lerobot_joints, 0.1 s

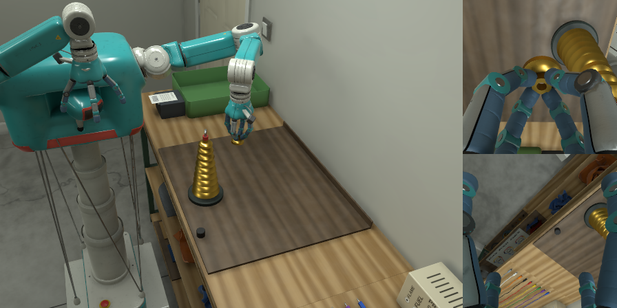R joints 112 16 -50 75 106 -115 0, 351 51 451, 0 0 -100, 0 100 0, 126, tips 0 -73 123, 72 0 123, 0 72 123, -72 0 123. L joints 41 101 -31 116 -76 92 -13, 348 457 271, 0 0 -100, 71 -70 0, 11, tips 0 15 124, 13 0 124, 0 -10 124, -12 0 124. Torso joints 534. Base. Camera 1346 36 998, -75 30 -60, 35 94 3
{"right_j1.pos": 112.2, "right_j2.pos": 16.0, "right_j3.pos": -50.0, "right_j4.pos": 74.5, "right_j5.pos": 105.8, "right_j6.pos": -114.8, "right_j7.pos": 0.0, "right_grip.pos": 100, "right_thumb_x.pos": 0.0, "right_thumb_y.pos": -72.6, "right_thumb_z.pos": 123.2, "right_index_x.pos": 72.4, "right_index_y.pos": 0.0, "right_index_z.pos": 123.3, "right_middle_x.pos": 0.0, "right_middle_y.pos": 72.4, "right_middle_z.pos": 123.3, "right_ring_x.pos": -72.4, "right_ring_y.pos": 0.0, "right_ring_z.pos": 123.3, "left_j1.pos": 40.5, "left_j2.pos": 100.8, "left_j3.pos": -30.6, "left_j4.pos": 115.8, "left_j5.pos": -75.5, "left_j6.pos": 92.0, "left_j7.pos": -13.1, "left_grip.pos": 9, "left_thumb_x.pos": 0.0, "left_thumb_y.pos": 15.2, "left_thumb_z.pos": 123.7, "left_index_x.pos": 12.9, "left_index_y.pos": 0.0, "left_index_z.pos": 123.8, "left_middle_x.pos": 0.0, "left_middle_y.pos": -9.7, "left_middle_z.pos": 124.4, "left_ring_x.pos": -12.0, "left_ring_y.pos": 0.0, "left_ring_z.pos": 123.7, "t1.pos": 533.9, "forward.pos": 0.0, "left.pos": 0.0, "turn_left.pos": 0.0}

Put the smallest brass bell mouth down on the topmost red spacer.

{"right_j1.pos": 112.2, "right_j2.pos": 16.0, "right_j3.pos": -50.0, "right_j4.pos": 74.5, "right_j5.pos": 105.8, "right_j6.pos": -114.7, "right_j7.pos": 0.0, "right_grip.pos": 100, "right_thumb_x.pos": 0.0, "right_thumb_y.pos": -72.5, "right_thumb_z.pos": 123.2, "right_index_x.pos": 72.3, "right_index_y.pos": 0.0, "right_index_z.pos": 123.3, "right_middle_x.pos": 0.0, "right_middle_y.pos": 72.3, "right_middle_z.pos": 123.3, "right_ring_x.pos": -72.3, "right_ring_y.pos": 0.0, "right_ring_z.pos": 123.3, "left_j1.pos": 46.3, "left_j2.pos": 100.2, "left_j3.pos": -27.6, "left_j4.pos": 118.8, "left_j5.pos": -70.8, "left_j6.pos": 98.4, "left_j7.pos": -7.1, "left_grip.pos": 0, "left_thumb_x.pos": 0.0, "left_thumb_y.pos": 4.4, "left_thumb_z.pos": 118.4, "left_index_x.pos": -2.1, "left_index_y.pos": 2.0, "left_index_z.pos": 116.1, "left_middle_x.pos": 0.0, "left_middle_y.pos": 4.9, "left_middle_z.pos": 115.9, "left_ring_x.pos": 3.0, "left_ring_y.pos": 2.0, "left_ring_z.pos": 115.7, "t1.pos": 533.9, "forward.pos": 0.0, "left.pos": 0.0, "turn_left.pos": 0.0}
